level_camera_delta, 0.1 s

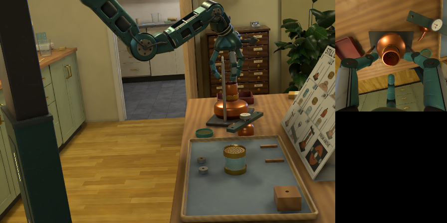R 198 315 1372, 0 100 0, -80 0 -59, 68, tips 0 -43 153, 37 21 152, -36 21 152. Base. Camera 484, -3 30 95, 100 9 0

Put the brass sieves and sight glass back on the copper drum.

R500493500500500500505t500496500i503502500m496502500 B500500500
